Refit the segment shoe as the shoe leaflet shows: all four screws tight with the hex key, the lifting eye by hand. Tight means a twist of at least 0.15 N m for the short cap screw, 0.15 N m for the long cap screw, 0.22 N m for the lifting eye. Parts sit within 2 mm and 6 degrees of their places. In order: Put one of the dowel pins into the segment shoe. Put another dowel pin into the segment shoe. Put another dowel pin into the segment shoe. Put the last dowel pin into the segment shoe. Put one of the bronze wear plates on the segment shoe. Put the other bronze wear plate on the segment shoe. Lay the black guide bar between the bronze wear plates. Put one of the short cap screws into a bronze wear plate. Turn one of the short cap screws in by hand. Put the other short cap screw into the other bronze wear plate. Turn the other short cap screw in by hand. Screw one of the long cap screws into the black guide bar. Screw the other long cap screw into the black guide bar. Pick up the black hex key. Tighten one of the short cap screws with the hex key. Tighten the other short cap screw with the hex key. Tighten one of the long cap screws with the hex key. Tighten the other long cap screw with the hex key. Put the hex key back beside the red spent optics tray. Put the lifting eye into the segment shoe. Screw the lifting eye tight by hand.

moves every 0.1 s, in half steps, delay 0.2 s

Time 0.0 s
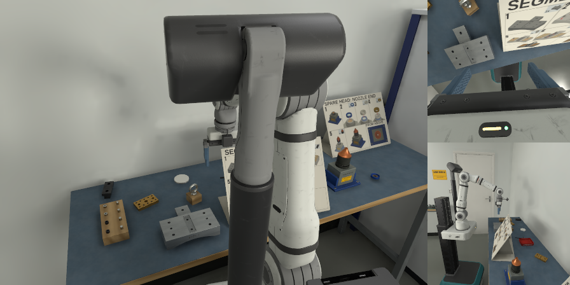C529 R509636459500600499598500518110e536543377

hold
R500494500
R500480500e500482500
R500464500e500464500
R500454500e500456498
R500452500e500458498
R500456500e500458498
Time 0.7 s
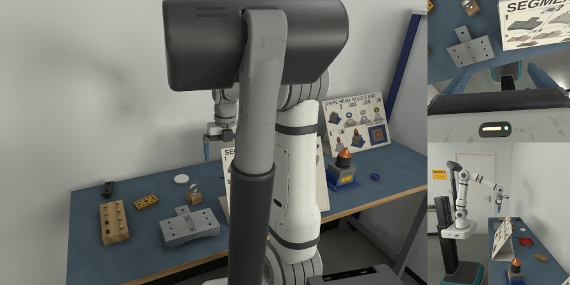C529 R509632459500600499598500518110e536539376

R500468500e500458504
R500486500e498474504
hold
hold
hold
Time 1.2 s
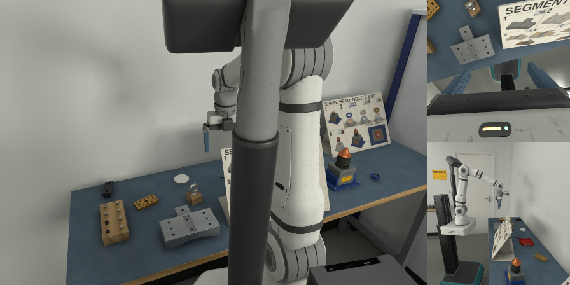C529 R509622459500600500598500518110e536529377

hold
R500484500
R500466498
R502450496
R502436496500498500460
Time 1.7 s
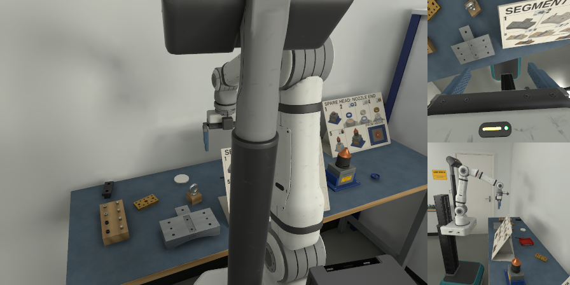C529 R509620459500600499598500518110e536529376

R504420490502498500460
R507408484502496500460
R509402476504494500460
R511404472504492500460
R513404468504492502460
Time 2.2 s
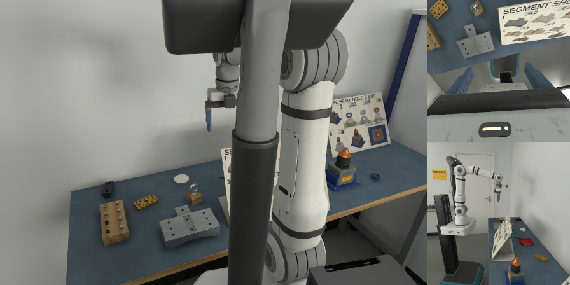C529 R510600456500600501598500520094e538528369

R513404468504492502460
R513402468506492500460
R513402468506492500466
R513404468504492502500
R513406470504490502500
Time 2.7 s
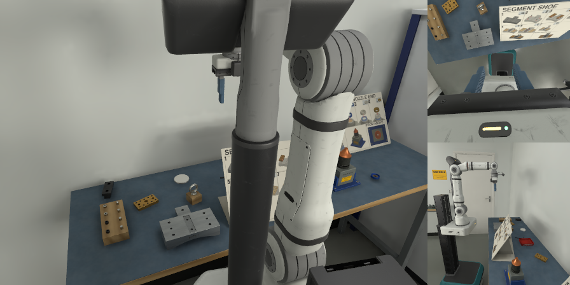C529 R513576448499600506596500527054e542528357

R511410472504492502500
R511416472504494500500
R509428476502494500500
R507442482502494500500
R504460488502496500500
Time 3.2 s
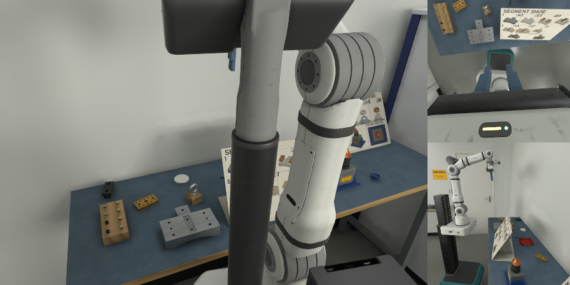C529 R516551440497599510594500534029e544528352

R504474490
R502486494
hold
hold
hold
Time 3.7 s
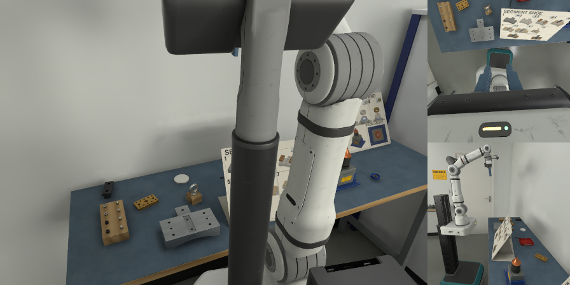C529 R517540437496599511593500537029e543528353

hold
B500500503
B501500509
B502500517
B503500526
R498500500500498500500 B503500534
B504500543
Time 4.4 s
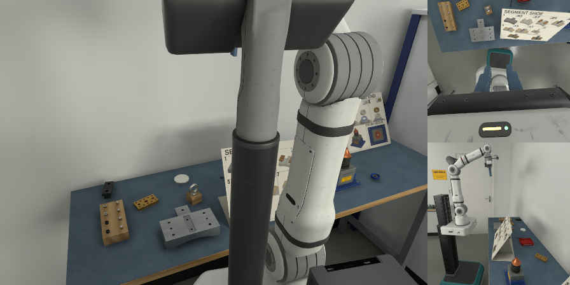C529 R516541437496599511593500538029e543528353

B504500552
B505500560
B506501568
B507501576
B508501583
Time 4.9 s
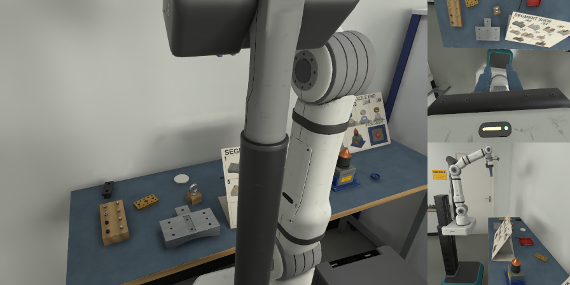C529 R506541436495599511588500548029e542528355

R498500500 B508501589
B509501598
B509502603
B508501607
R500500500 B508501610
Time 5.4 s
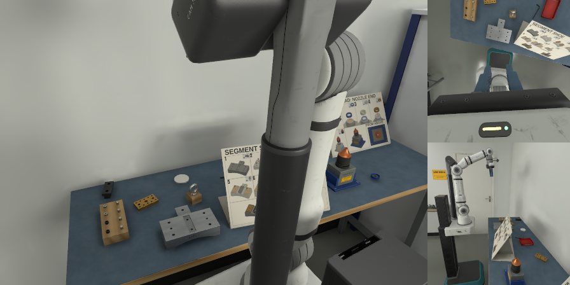C529 R487540429492599509576500565029e539528358

R508498496500500502500 B511504615
B512505615
B508500608
B507499611
B511505608
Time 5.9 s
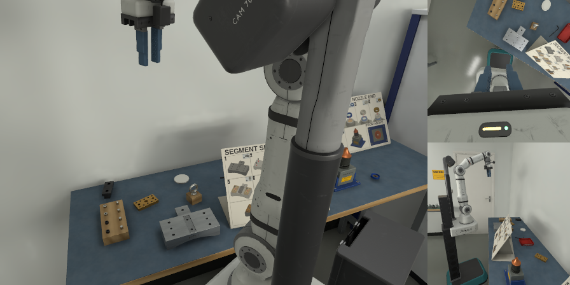C529 R463540413489599507555500584029e532528361

B511505609
B507499602
B508501608
B512507601
B508504594
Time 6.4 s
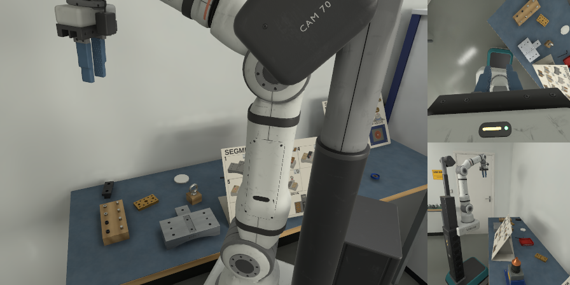C529 R442541387489599503521500598029e528528362

B506498590
B508502592
B510507585
B506502580
R508498512 B505500582
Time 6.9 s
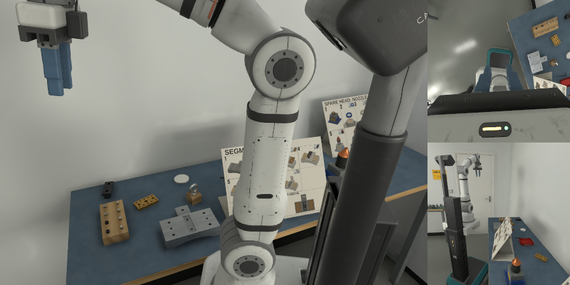C529 R436539360487599498489501599029e521528360

B508506575
B507506569
B504502561
B504502560
B505506552
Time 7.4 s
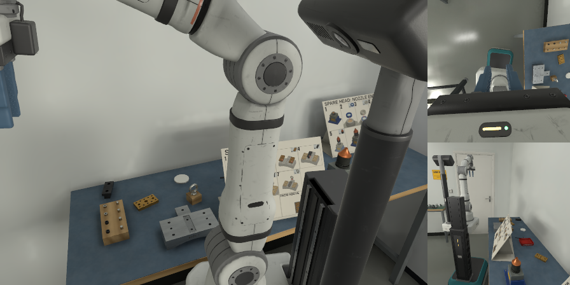C529 R430541331489599496465500594029e516528358

B503505547
B501503541
B501504537
R502498502 B502506528
B500505522
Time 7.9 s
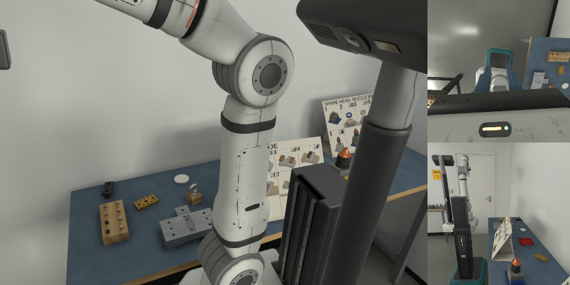C529 R433541319490599495452500588029e514528357

B499504515
R506496512
hold
hold
hold
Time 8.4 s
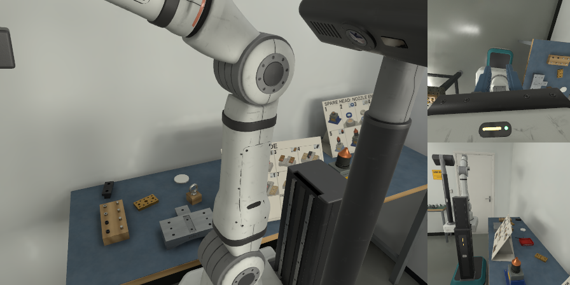C529 R436540316490599493446500584029e514528356

hold
hold
hold
R498500500
hold
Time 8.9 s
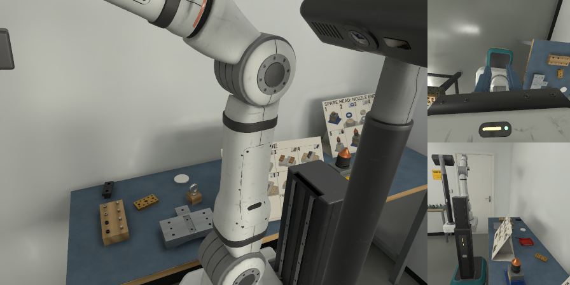C529 R436541315490599493446500584029e514528356

hold
R494510512 B500500500
R487522524
R481534537500502498500
R474542547
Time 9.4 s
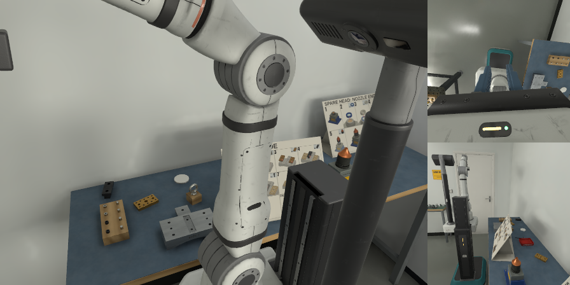C529 R435541316490599493446500584029e514528356

R468554559502504498500
R464562567
R463568571502504500500
R465570573502504500500
R471570571
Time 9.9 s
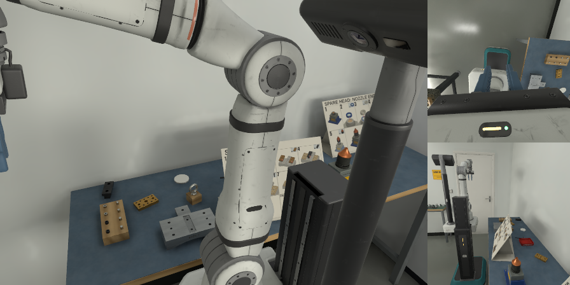C529 R428554329491599494448501586029e518528356

R478566565504502498500
R484556553
R488548544502502500500
R495542538502502500500
R495542540502502500500
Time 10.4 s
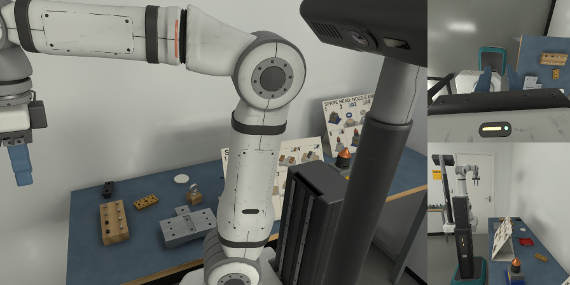C529 R422571346493600495450501587029e518528353

R492552548502502500500
R492566558502504498500
R494574566
R495578570502502498500
R495578572502504498500
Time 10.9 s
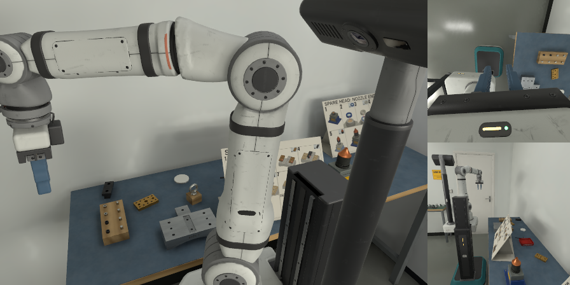C529 R420587360493600496452500588029e516528352

R495578574
R497580574502502500500
R497580572502502500500
R497580572502502498500
R497580574502504498500
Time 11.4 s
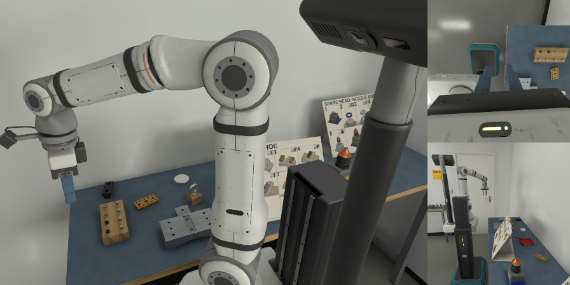C529 R419608379495600497454500589029e508528353

R495580574
R497580574502502498500
R497580574502502498500
R495580574
R495580574502504498500
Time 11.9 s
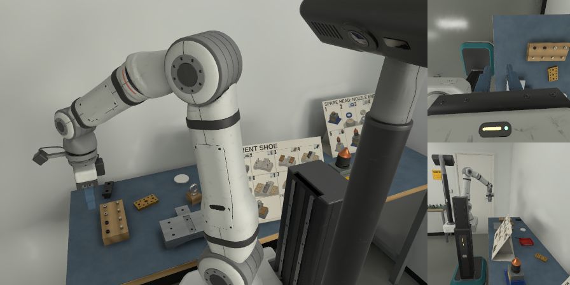C529 R419630399496600497456501590029e494529361

R495580574
R493578574504504498500
R493578576
R493578576502504498500
R491578576502504498500
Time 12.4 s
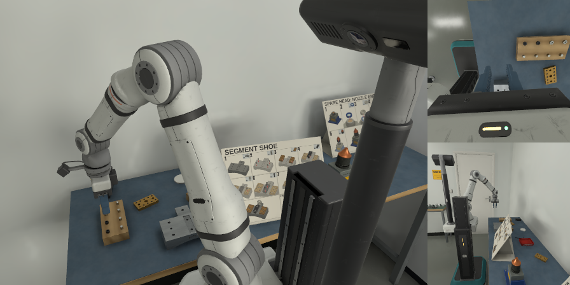C529 R418652419498600498459501591029e477535376

R491574574502504498500
R494570566502504498500
R496564550
R497558532502502500500
R497544516
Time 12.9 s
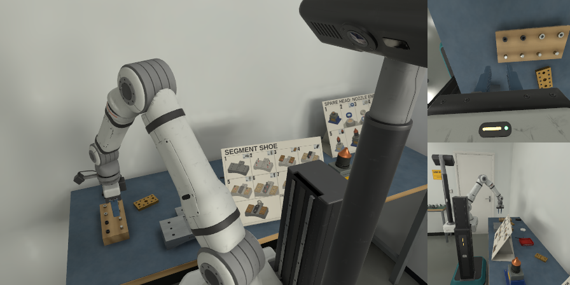C529 R417672438500600499462501593029e464547394

R498530506
R498514500
hold
hold
hold
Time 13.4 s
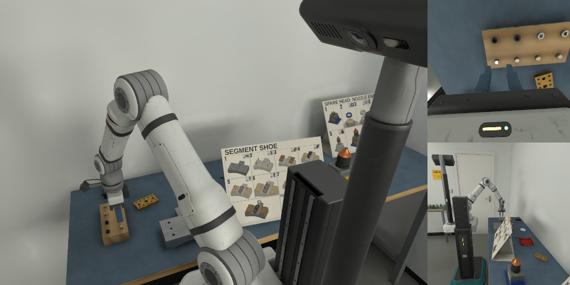C529 R416683443500600500463500593029e460554400

R502514498
R502528496
R502540496
R502542496
R502536498
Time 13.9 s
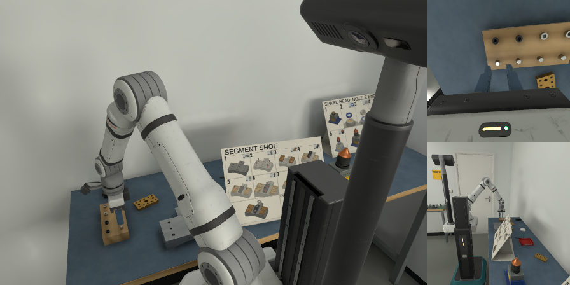C529 R417686442500600500463500593029e458555401

R500526500
R500514500
hold
hold
R500498500500500500472
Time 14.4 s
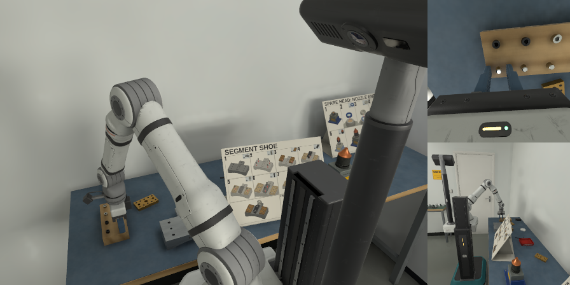C529 R417694442500600500463500593029e455559404

hold
hold
hold
hold
hold
R500494500
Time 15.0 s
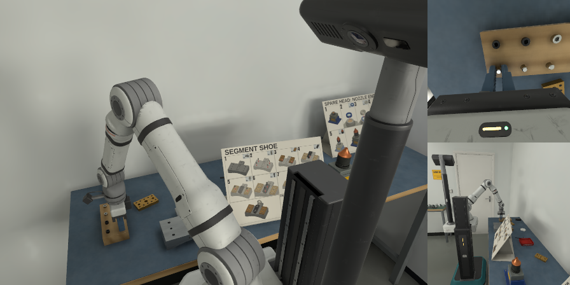C529 R417694442500600500463500593011e455559404

R500484500
R500474500
R500468500
R500470500
R500476500
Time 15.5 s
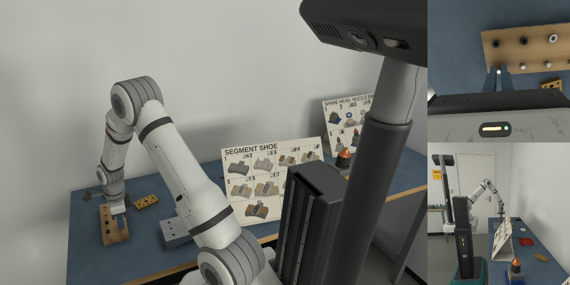C529 R417691442500600500463500593009e456557403

R500486498
R500494500
hold
hold
R508496500500506500500
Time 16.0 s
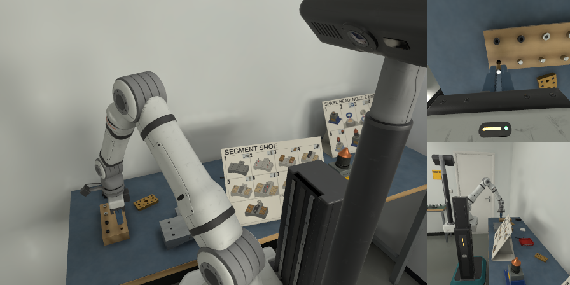C529 R417686442500600500463500593009e459555401

R516492501500512500500
R524486503500518500500
R532484503500522498500
R540480503500528498500
R544476504500534500500
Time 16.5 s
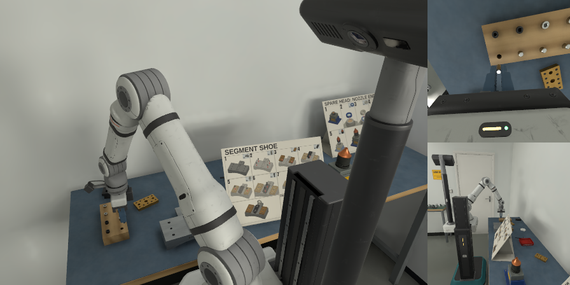C529 R421684442500600500473500596009e461553400

R546476504500536500500
R544478506500536500500
R540482505500534500500
R536486505500530498500
R528490505500526498500
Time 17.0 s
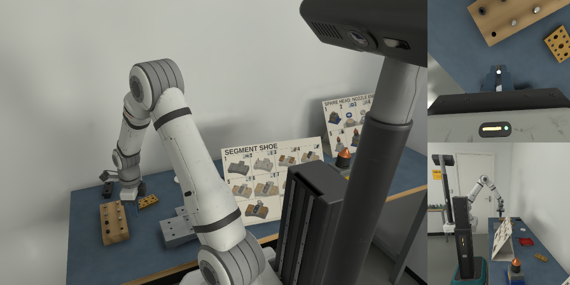C529 R432678443500600500504500600009e469547398

R520494505500522500500
R518496505500520500500
R518494505500520500500
R518494507500526500500
R518496505500530500500
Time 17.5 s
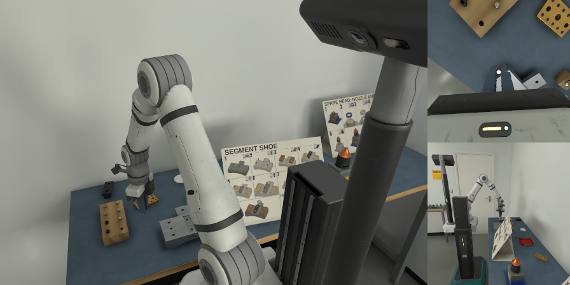C529 R439676444501600500527500596009e473545397

R516496503500532500500
R514496503500534500500
R512498500500536500500
R510500500500536500500
R514500501500534500500
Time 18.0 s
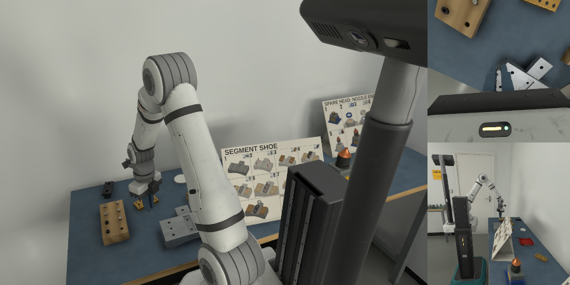C529 R443675445500600500554500584009e476544397

R520502501500534500500
R528502503500536500500
R534502505500536500500
R538502503500534500500
R540504503500532500500
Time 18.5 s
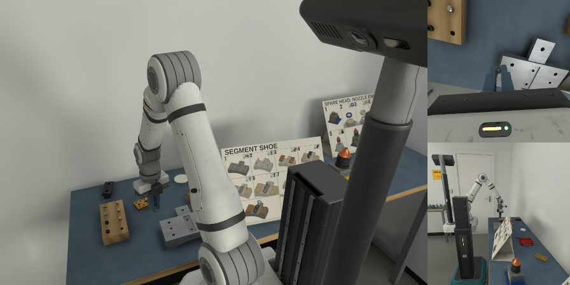C529 R449675446500600500579500561009e479543397

R536504503500526500500
R528508503500522500500
R518518503500516500500
R514528501500510498500
R508532500
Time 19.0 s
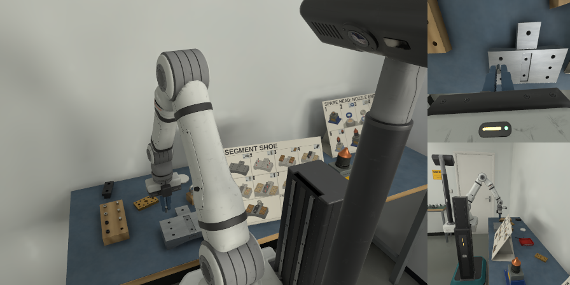C529 R458677446500600500592500539009e483542398

R502526500500502500500
R500514500
R500504500
hold
hold
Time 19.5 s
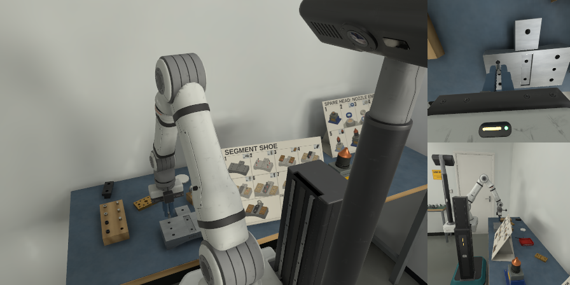C529 R459683447501600500593500536009e481545403

R500502500
R500506498
R498510498
R498512500
R498512500500500502500
R500512498
R500510498
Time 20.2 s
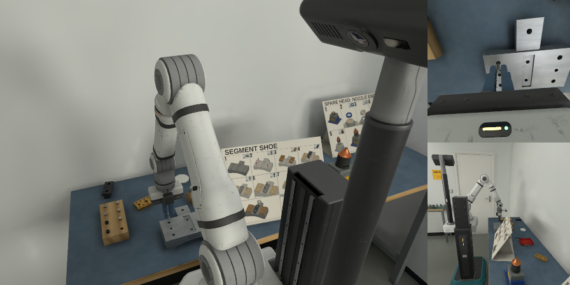C529 R459685446501600500593499536009e480546404

R498510500
R498510500
R500510500
R500512500
R500512500
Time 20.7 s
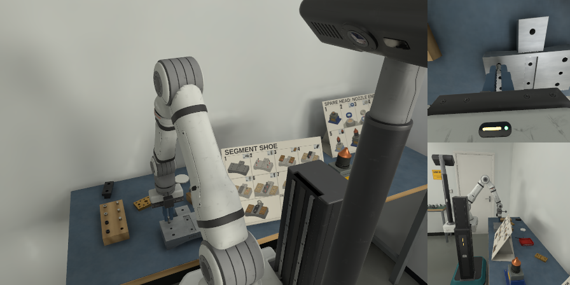C529 R459688446500600500593500536009e479548406

R500512498
R500510498
R500510498
hold
hold
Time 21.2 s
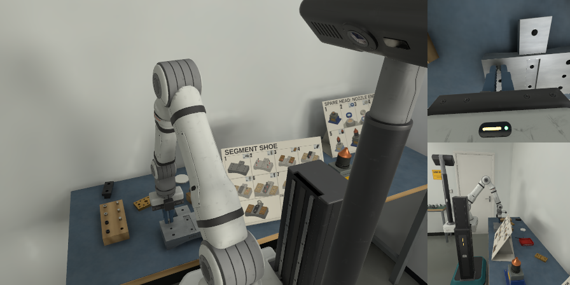C529 R459691446500600500593500536009e478549408

R500500498500500500516
hold
R500500500
hold
hold
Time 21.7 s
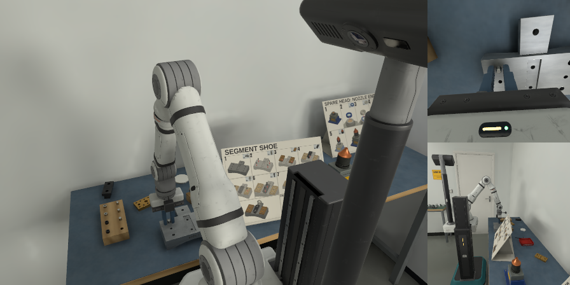C529 R459692446500600500593500536021e478550408

R500490500
R500474500500500500504
R494462502500498500500
R486460505500494500500
R478468507500488500500
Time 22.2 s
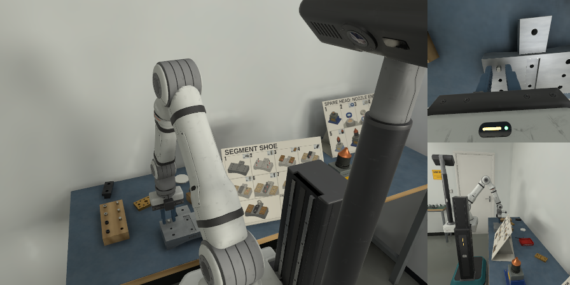C529 R459689446500600500593500536025e479548407

R472474509500484500500
R466480511500480500500
R462486509500476500500
R456492506500472500500
R450496504500468500500
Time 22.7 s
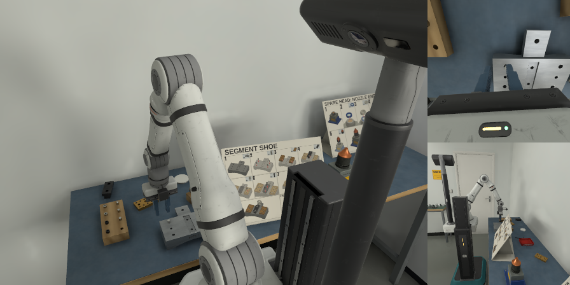C529 R452681448500600500588500547029e479546402

R450498504500466500500
R450498504500464500500
R458498504500464500500
R464498503500464500500
R472498503500462500500
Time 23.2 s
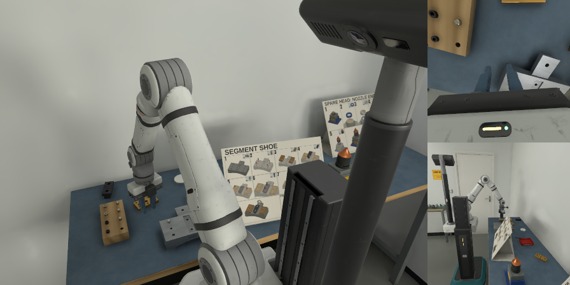C529 R439680450500600500570500571029e473548402

R478498501500462500500
R482498503500462500500
R484500503500464500500
R484500503500464500500
R484498501500462500500
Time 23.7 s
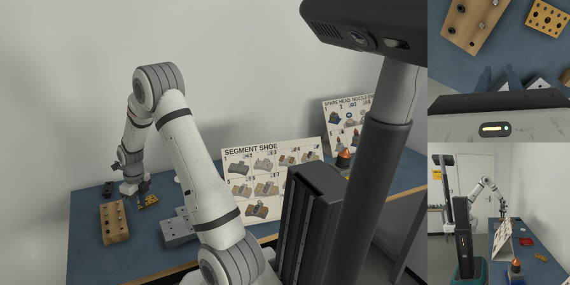C529 R432679451500600500541500591029e469550403

R480498501500462500500
R474498503500464500500
R468498503500464500500
R464500503500462500500
R460500503500464500500
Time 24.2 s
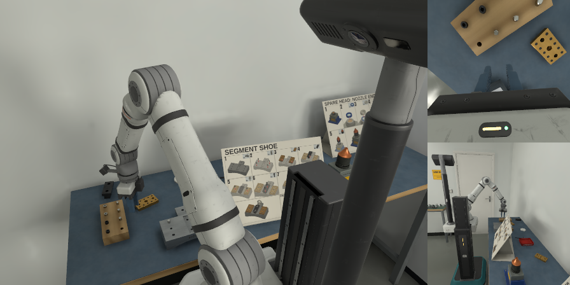C529 R427679451501600500507500600029e466552403

R458500502502466502500
R462500503500468502500
R468500503500474500500
R476508503500482500500
R484520501500486500500
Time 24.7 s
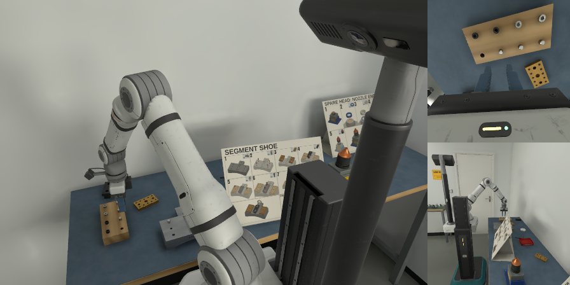C529 R416679452500600500474500596029e461555403

R490526500500492500500
R496528500
R500520500
R500508500
hold
